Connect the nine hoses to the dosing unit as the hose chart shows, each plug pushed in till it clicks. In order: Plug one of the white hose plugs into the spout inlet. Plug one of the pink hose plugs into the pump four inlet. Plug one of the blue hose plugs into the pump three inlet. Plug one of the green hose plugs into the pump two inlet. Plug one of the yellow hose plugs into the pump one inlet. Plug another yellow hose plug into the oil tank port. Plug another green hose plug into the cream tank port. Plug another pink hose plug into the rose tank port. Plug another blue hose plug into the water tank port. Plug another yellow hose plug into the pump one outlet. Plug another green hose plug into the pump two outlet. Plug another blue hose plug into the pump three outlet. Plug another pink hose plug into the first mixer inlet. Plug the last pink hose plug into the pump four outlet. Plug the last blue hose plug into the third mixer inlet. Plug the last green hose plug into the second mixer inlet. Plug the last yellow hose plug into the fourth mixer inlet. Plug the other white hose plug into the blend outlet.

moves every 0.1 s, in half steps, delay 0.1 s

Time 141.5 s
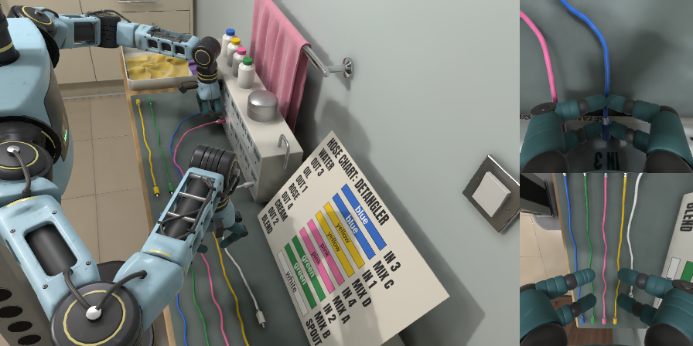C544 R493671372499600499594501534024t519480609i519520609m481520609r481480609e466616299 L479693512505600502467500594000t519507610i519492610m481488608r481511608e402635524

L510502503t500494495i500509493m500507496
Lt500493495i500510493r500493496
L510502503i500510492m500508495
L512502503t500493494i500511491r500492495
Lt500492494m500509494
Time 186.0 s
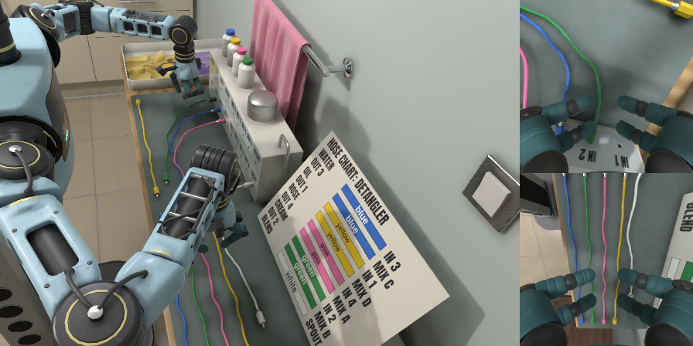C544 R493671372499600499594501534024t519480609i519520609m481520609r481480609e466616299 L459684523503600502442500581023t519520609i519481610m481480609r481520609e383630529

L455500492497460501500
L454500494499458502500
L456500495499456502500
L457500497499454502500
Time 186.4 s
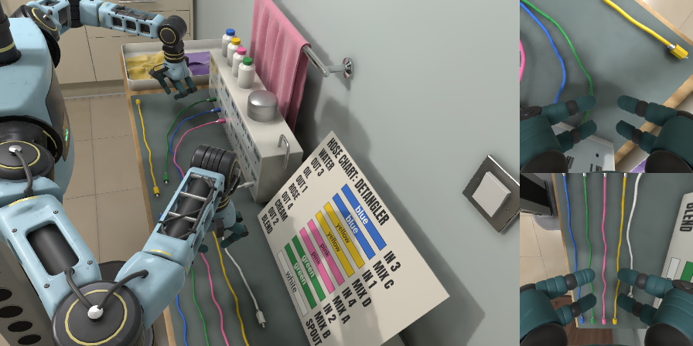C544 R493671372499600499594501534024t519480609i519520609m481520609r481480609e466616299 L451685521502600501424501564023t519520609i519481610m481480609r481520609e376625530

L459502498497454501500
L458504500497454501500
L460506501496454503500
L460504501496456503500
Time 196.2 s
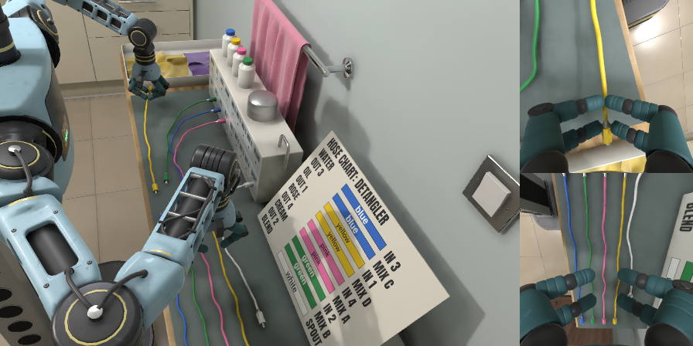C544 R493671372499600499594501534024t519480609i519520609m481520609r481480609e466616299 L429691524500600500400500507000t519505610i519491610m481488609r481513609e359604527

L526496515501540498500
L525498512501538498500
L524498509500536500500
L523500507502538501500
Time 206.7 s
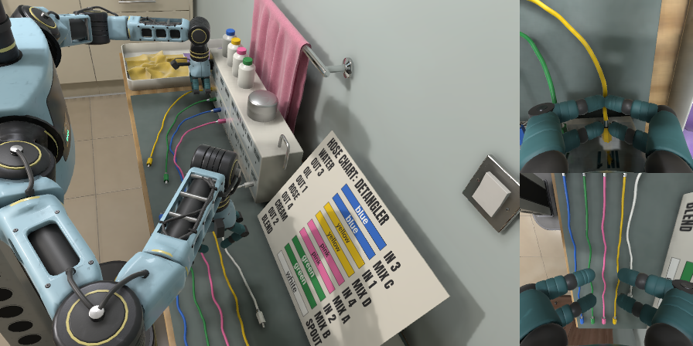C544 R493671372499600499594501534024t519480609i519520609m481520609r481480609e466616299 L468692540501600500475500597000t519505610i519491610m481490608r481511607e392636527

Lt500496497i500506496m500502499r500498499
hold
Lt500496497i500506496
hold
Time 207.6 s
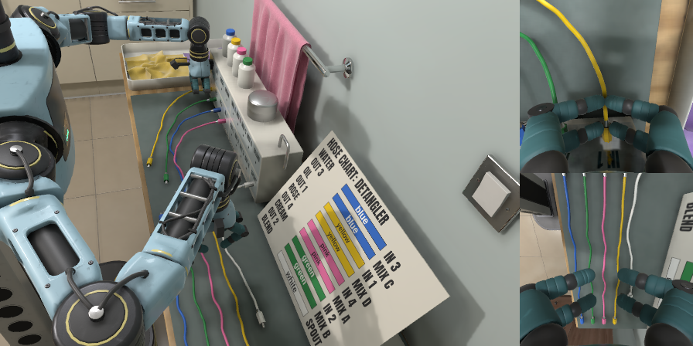C544 R493671372499600499594501534024t519480609i519520609m481520609r481480609e466616299 L468692540501600500475500597000t519506609i519491610m481489607r481512608e392636527

Lt500511500r500507501
Li500495500r500504500
hold
hold
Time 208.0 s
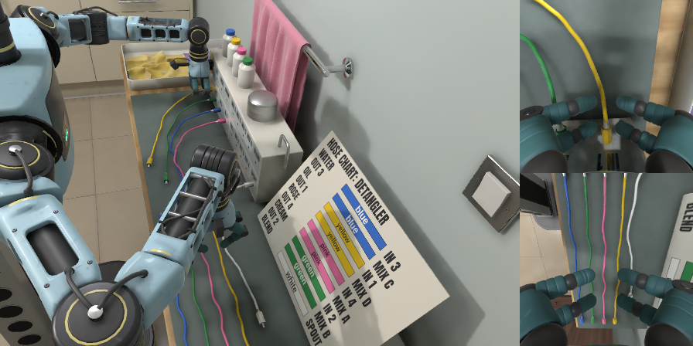C544 R493671372499600499594501534024t519480609i519520609m481520609r481480609e466616299 L468693540501600500475500597021t519519609i519481609m481481609r481519609e392636526

hold
L496488498
L496480498
L494472499
L492472498
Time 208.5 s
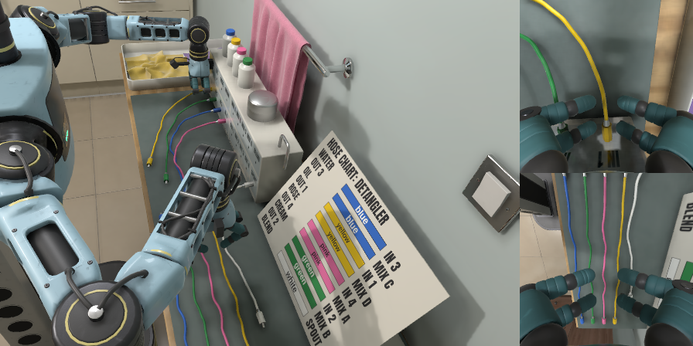C544 R493671372499600499594501534024t519480609i519520609m481520609r481480609e466616299 L468691540501600500475500597023t519520609i519481609m481480609r481520609e392635527

L490476497
L491480496
L491484491500502500500
L491484487500504500500
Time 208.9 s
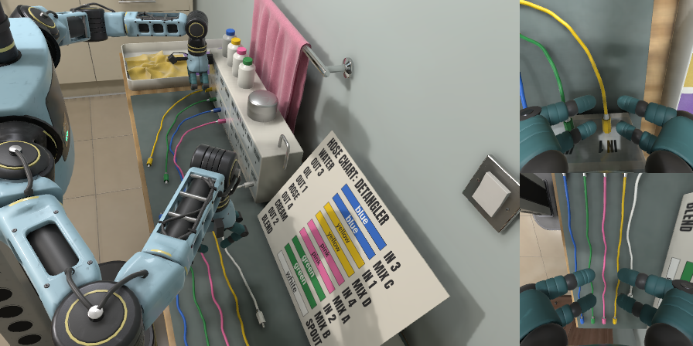C544 R493671372499600499594501534024t519480609i519520609m481520609r481480609e466616299 L467687540501600500475500597023t519520609i519481609m481480609r481520609e390634527

L486484482500510500500
L482484478500512500500
L479486470499518502500
L478486463499522502500
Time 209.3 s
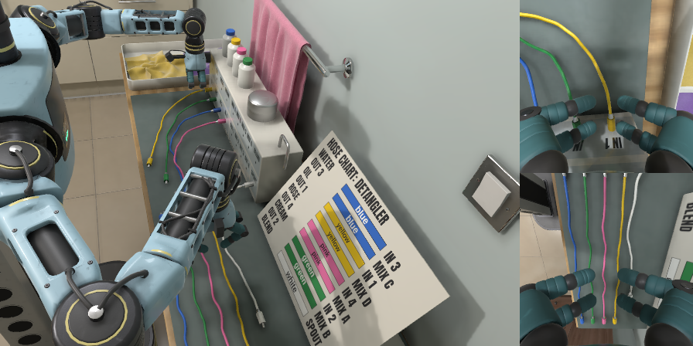C544 R493671372499600499594501534024t519480609i519520609m481520609r481480609e466616299 L465684537501600500480500598023t519520609i519481609m481480609r481520609e388632528

L477486456499526502500
L475488450500530500500
L476490449499532502500
L475494446499534502500
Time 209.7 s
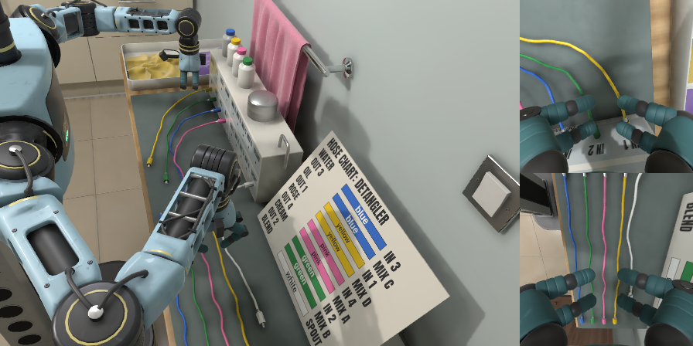C544 R493671372499600499594501534024t519480609i519520609m481520609r481480609e466616299 L461682531501600501494500600023t519520609i519481609m481480609r481520609e384631529

L478496445499534502500
L478498445499534502500
L478500443499536502500
L477500440497538501500
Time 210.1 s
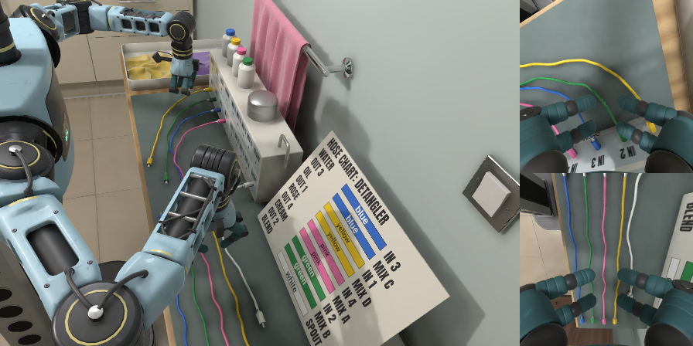C544 R493671372499600499594501534024t519480609i519520609m481520609r481480609e466616299 L458682521500600501514499599023t519520609i519481609m481480609r481520609e381629529

L479500437497540501500
L478502434499542502500
L478504434499544502500
L479504432499546502500
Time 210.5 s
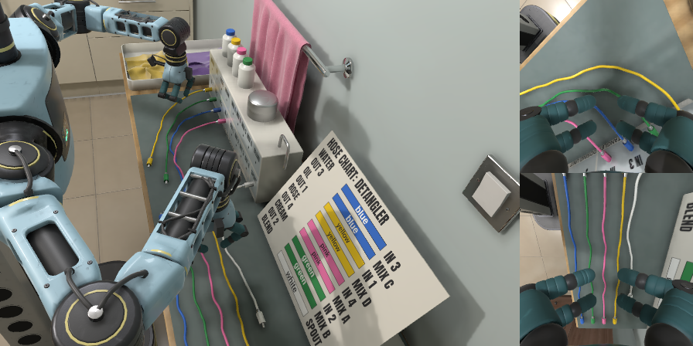C544 R493671372499600499594501534024t519480609i519520609m481520609r481480609e466616299 L454682511500600500537500593023t519520609i519481609m481480609r481520609e380629529

L481504433500546500500
L482504431500546500500
L482506431499546502500
L484506432499544502500
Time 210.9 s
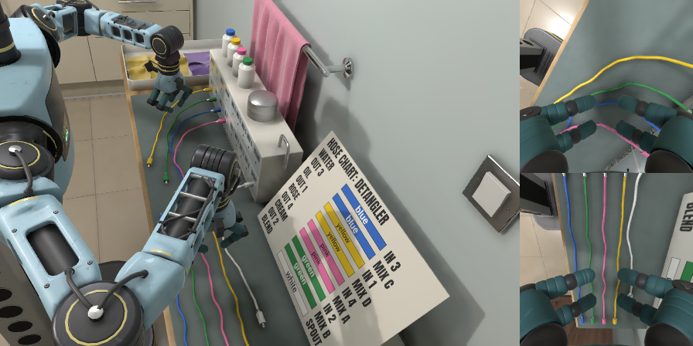C544 R493671372499600499594501534024t519480609i519520609m481520609r481480609e466616299 L451683499500600501561499580023t519520609i519481609m481480609r481520609e381631529

L485508435499544502500
L485508439500542500500
L484508441500540500500
L484508446500538500500
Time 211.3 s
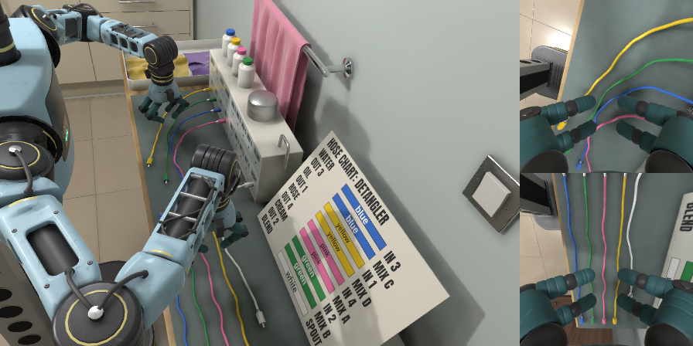C544 R493671372499600499594501534024t519480609i519520609m481520609r481480609e466616299 L449684488499600501579500561023t519520609i519481609m481480609r481520609e384635528

L485508448500536500500
L487508454497534501500
L488506456497530501500
L489506459500528500500
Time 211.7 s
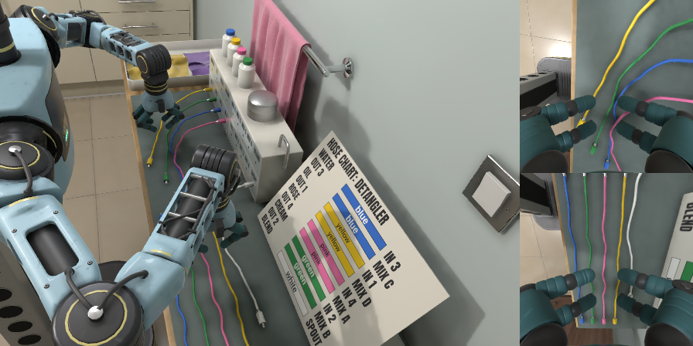C544 R493671372499600499594501534024t519480609i519520609m481520609r481480609e466616299 L446686479499600502591500542023t519520609i519481609m481480609r481520609e388638526

L489508464500526500500
L490508466500524500500
L490510471500522500500
L491510473500520500500
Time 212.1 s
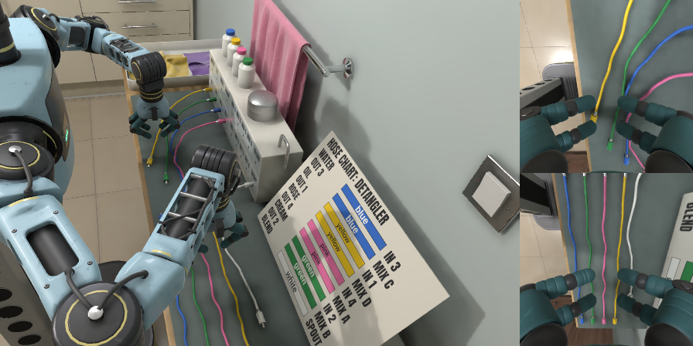C544 R493671372499600499594501534024t519480609i519520609m481520609r481480609e466616299 L445687472499600502596500527023t519520609i519481609m481480609r481520609e391641525

L492512474498518499500
L493512477498516499500
L494510480500514500500
L493510481500512500500
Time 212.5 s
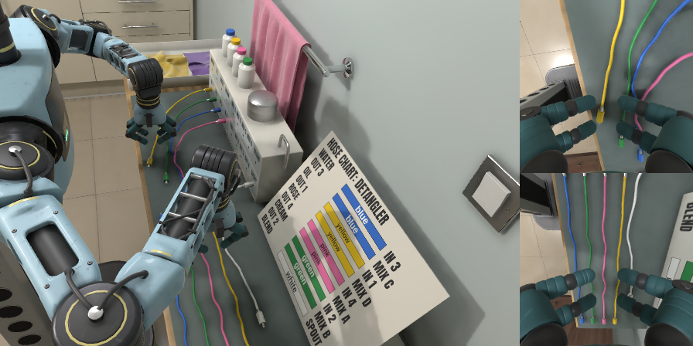C544 R493671372499600499594501534024t519480609i519520609m481520609r481480609e466616299 L444689468500600501599500516023t519520609i519481609m481480609r481520609e393643523

L494508484500512500500
L493510486500510500500
L493508486500510500500
L495508487500510500500
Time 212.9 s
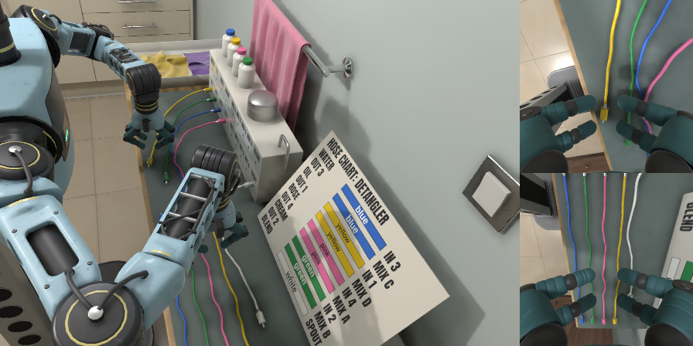C544 R493671372499600499594501534024t519480609i519520609m481520609r481480609e466616299 L443691465500600502600500509023t519520609i519481609m481480609r481520609e394645522

L496506489
hold
hold
hold
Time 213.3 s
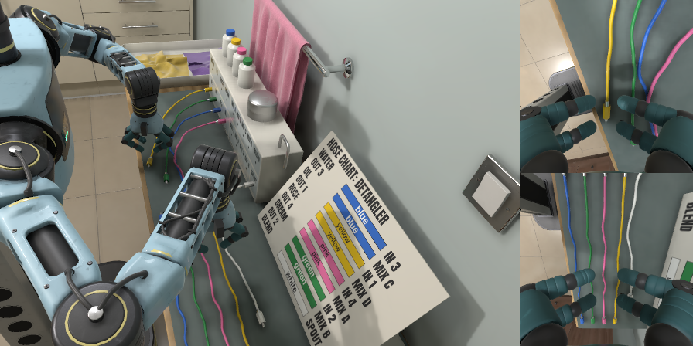C544 R493671372499600499594501534024t519480609i519520609m481520609r481480609e466616299 L442692463500600502600500504023t519520609i519481609m481480609r481520609e395646521

hold
L499504502
L499510502498502499500
L501514503498504499500
L501514503
L500514504500504500500
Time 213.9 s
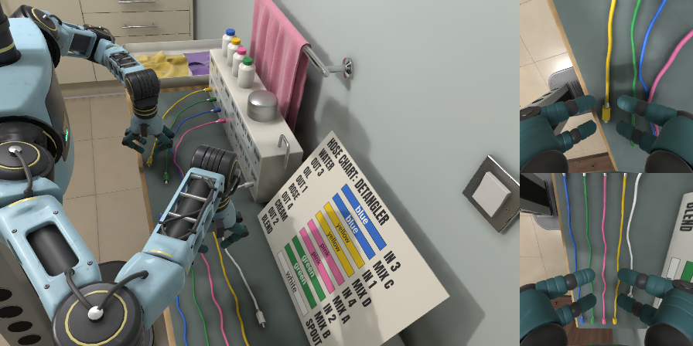C544 R493671372499600499594501534024t519480609i519520609m481520609r481480609e466616299 L443693463500600501600500503023t519520609i519481609m481480609r481520609e394646521

L500514504
L499514502500504500500
L499512502
L499512502500504500500
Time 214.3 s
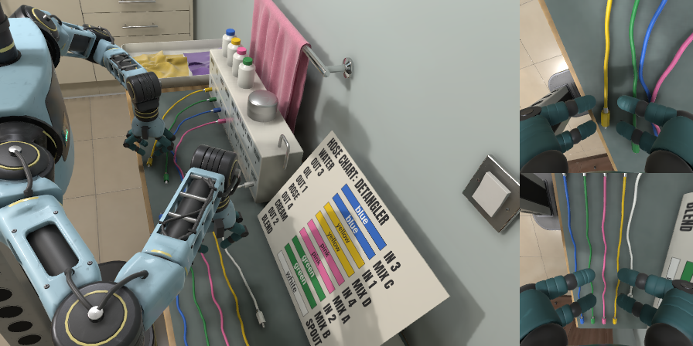C544 R493671372499600499594501534024t519480609i519520609m481520609r481480609e466616299 L443696463500600501600500501023t519520609i519481609m481480609r481520609e394646521

L499512502
L499514502
L497514501
L497514501
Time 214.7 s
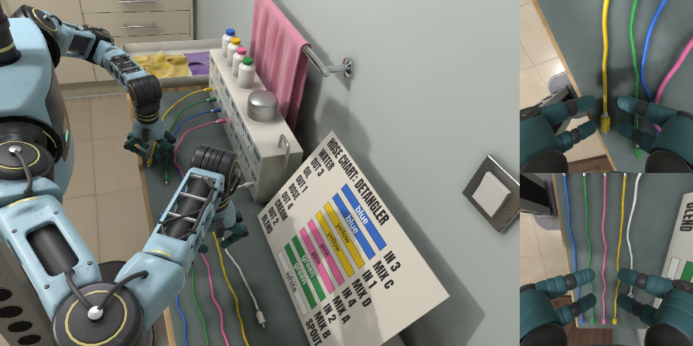C544 R493671372499600499594501534024t519480609i519520609m481520609r481480609e466616299 L443698464499600501600501500023t519520609i519481609m481480609r481520609e393646521

L497512501
L497512501
L497510501
L498508499
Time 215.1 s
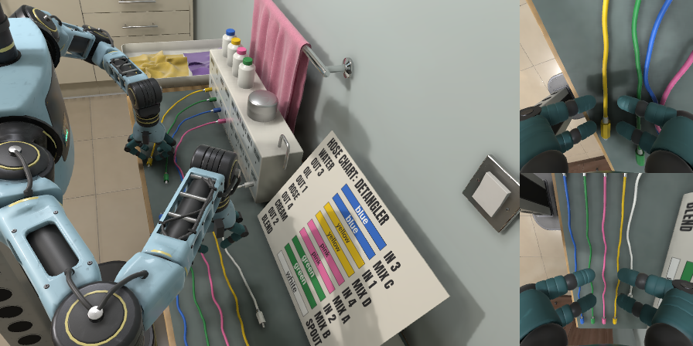C544 R493671372499600499594501534024t519480609i519520609m481520609r481480609e466616299 L443701464499600501600501500023t519520609i519481609m481480609r481520609e393647521

hold
L500504500
hold
L498504499
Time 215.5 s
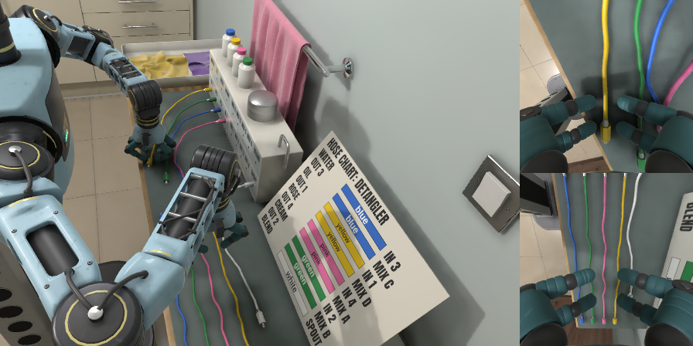C544 R493671372499600499594501534024t519480609i519520609m481520609r481480609e466616299 L443702464499600501600501500023t519520609i519481609m481480609r481520609e392647521

L498504499
L498506499
L498498499
hold
Lr500499501
hold
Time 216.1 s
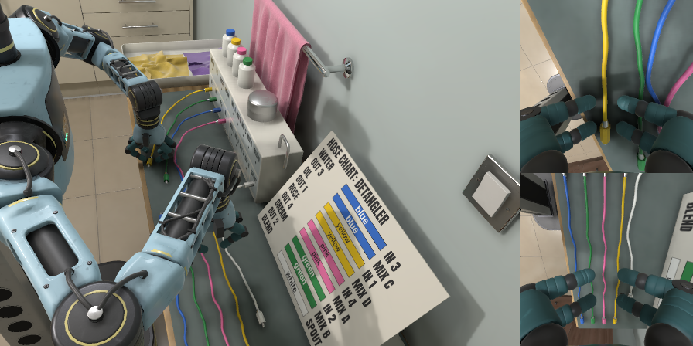C544 R493671372499600499594501534024t519480609i519520609m481520609r481480609e466616299 L443702464499600501600501500023t519520609i519481609m481480609r481520609e392647521

hold
L497500501
Lt500495500i500505500m500505500r500495500
hold
Lt500495500i500505500m500505500r500495500
Lt500495500i500505500m500505500r500495500
